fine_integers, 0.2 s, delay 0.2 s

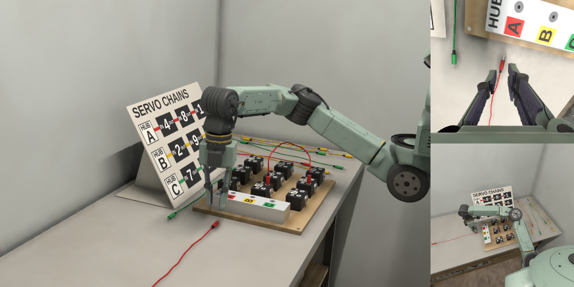R 653 340 78, 0 0 -100, -98 -21 0, 22. Base. Camera 175 1448 604, 38 -87 -30, -91 -41 3
65291,33997,7760,24392,-19767,-21,2163,0,0,0

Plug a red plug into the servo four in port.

65473,34470,6287,22785,-21600,-20,2163,-5,-7,0
